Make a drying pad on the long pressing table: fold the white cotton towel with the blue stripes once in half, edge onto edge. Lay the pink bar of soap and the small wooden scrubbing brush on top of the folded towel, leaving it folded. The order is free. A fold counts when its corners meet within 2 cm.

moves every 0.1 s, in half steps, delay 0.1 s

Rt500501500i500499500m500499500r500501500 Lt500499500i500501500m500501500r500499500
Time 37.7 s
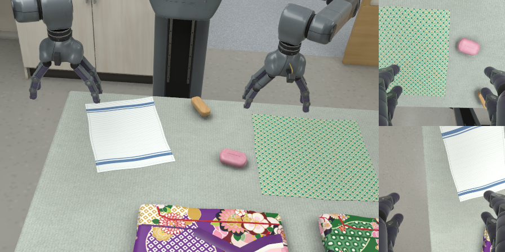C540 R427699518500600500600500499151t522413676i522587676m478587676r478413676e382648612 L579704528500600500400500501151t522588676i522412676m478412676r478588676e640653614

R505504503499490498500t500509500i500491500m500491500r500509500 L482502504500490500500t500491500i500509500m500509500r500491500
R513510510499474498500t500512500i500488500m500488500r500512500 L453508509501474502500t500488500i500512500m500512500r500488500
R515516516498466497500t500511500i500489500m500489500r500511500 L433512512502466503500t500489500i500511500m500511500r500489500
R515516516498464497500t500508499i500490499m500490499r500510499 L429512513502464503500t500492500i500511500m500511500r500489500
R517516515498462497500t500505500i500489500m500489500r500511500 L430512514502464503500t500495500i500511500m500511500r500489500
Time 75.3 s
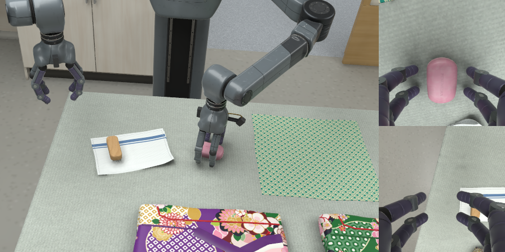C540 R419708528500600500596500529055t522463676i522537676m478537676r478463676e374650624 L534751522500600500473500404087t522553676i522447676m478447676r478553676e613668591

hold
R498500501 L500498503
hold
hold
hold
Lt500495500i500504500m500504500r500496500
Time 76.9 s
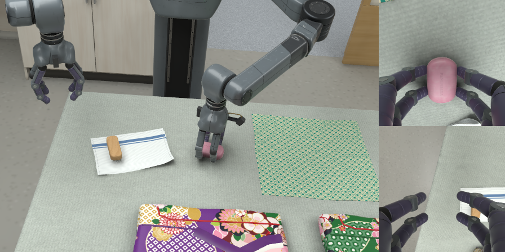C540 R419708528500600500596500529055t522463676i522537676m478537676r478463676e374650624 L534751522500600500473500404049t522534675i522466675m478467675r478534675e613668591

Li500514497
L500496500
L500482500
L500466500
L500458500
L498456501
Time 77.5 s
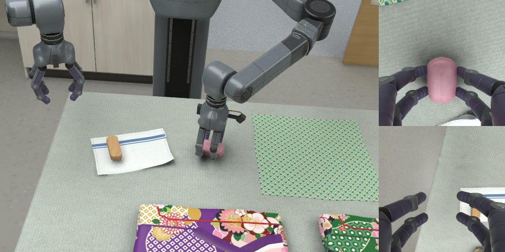C540 R419708528500600500596500529055t522463676i522537676m478537676r478463676e374650624 L534747522500600500472500404048t522533675i522466675m478467675r478534675e613667591

L481448502
L466442502
L473460501
hold
hold
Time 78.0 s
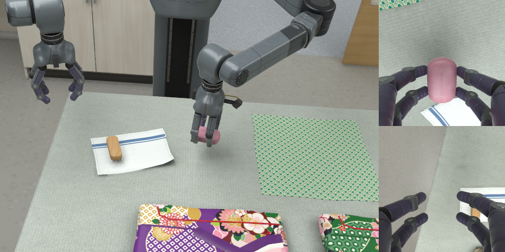C540 R419708529500600500596500529055t522463676i522537676m478537676r478463676e374650624 L529734522500600500472500404048t522533675i522466675m478467675r478534675e611662589

hold
hold
hold
hold
L500500500
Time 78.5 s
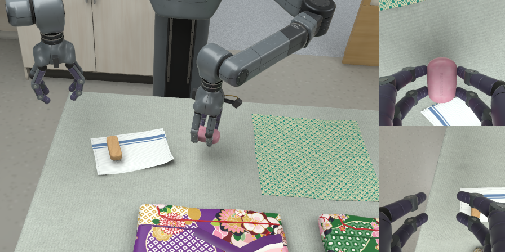C540 R419708528500600500596500529055t522463676i522537676m478537676r478463676e374650624 L529734522500600500473500404048t522533675i522466675m478467675r478534675e611662589

hold
hold
hold
hold
L473500501500514500500
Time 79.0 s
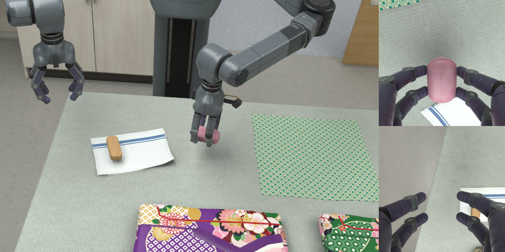C540 R419708529500600500596500529055t522463676i522537676m478537676r478463676e374650624 L529734522500600500473500404048t522533675i522466675m478467675r478534675e611662589

L448500502500530500500
L437500504500534500500
L437500501500534500500
L438500503500534500500
L440500504498536501500
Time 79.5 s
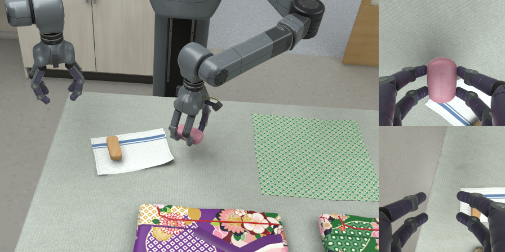C540 R419708528500600500596500529055t522463676i522537676m478537676r478463676e374650624 L515735522500600501447501415048t522533675i522466675m478467675r478534675e602663585

L440502504498536501500
L440502504498534501500
L438500503500534500500
L440500501500534500500
L444504503498534501500
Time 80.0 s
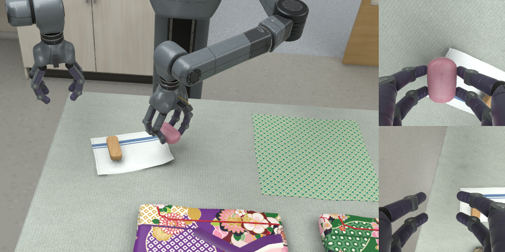C540 R419708528500600500596500529055t522463676i522537676m478537676r478463676e374650624 L498735523500600501422501437048t522533675i522466675m478467675r478534675e589663580

L450510504498534501500
L456524502498532501500
L463540501498530501500
L478550502500524500500
L494550502500516500500
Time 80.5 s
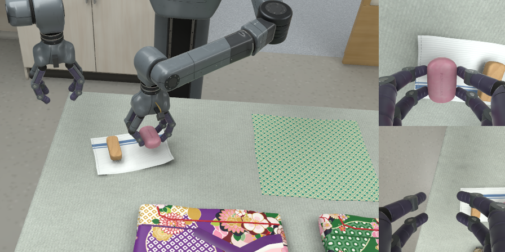C540 R419708529500600500596500529055t522463676i522537676m478537676r478463676e374650624 L486742524500600500407500464048t522533675i522466675m478467675r478534675e576666578

L500538500498510501500
L501524502498508501500
L501512502
hold
hold
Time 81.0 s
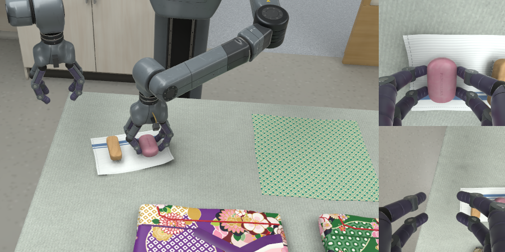C540 R419708529500600500596500529055t522463676i522537676m478537676r478463676e374650624 L485750524500600500404500471048t522533675i522466675m478467675r478534675e575670579

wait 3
Lt500495499i500507499m500506499r500493499
Lt500501500i500501500m500501500r500499500
Lt500502500i500499500m500499500r500501500
Lt500503500i500498500m500497500r500503500
Lt500503500i500496500m500496500r500503500
Lt500508500i500492500m500491500r500508500
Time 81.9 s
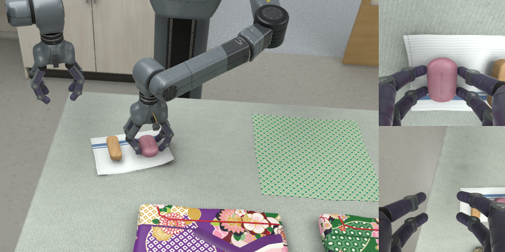C540 R419708529500600500596500529055t522463676i522537676m478537676r478463676e374650624 L485750524500600500404500471054t522537675i522464676m478464676r478537676e575670579

Lt500510500i500490500m500490500r500509500
Lt500508500
hold
Lm500498500r500502500
hold
L500498500
hold
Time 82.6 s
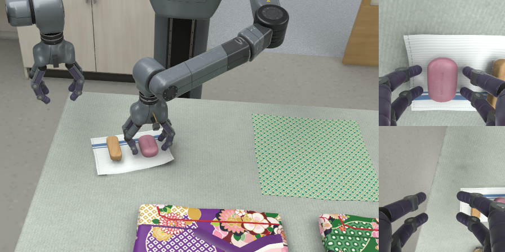C540 R419708529500600500596500529055t522463676i522537676m478537676r478463676e374650624 L485750524500600500404500471074t522547675i522454676m478454676r478546676e575670579

hold
L500474500
L500430500
L511402501
L531402507
L556418510
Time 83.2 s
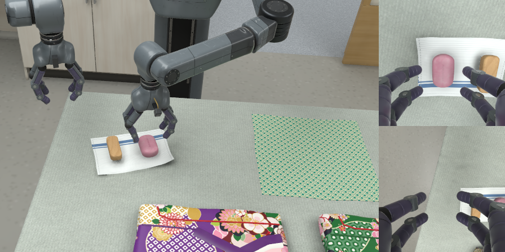C540 R419708528500600500596500529055t522463676i522537676m478537676r478463676e374650624 L487734524500600499404500471074t522547675i522454676m478454676r478546676e577664578

L580436511
L594450513
L598458515e585476525
Re500494503 L597458513
L597456513
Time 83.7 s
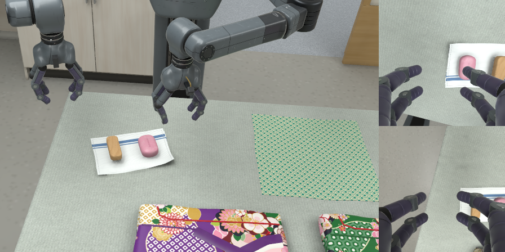C540 R419708528500600500596500529055t522463676i522537676m478537676r478463676e374651624 L510719527500600499404499471074t522547675i522454676m478454676r478546676e598656583

L598456515
L598458515
L577468511
L537486504
hold
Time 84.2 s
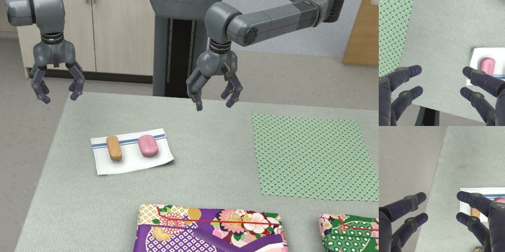C540 R419708529500600500596500529055t522463676i522537676m478537676r478463676e374650624 L533708531499600499404499471074t522547675i522453676m478454676r478546676e618653593

L497502500
hold
hold
hold
hold
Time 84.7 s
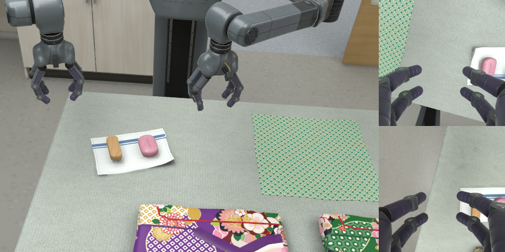C540 R419708529500600500596500529055t522463676i522537676m478537676r478463676e374650624 L533708531500600500404500471074t522547675i522453676m478454676r478546676e618653593

hold
hold
hold
hold
hold
hold
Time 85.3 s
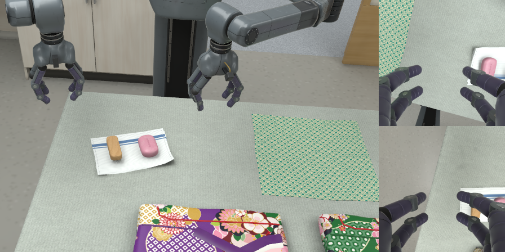C540 R419708529500600500596500529055t522463676i522537676m478537676r478463676e374650624 L533708531500600500404500471074t522547675i522453676m478454676r478546676e618653593

L500500500
hold
hold
hold
hold
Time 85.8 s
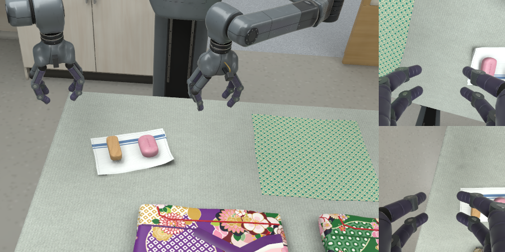C540 R419708528500600500596500529055t522463676i522537676m478537676r478463676e374650624 L533708531500600500404500471074t522547675i522453676m478454676r478546676e618653593

done
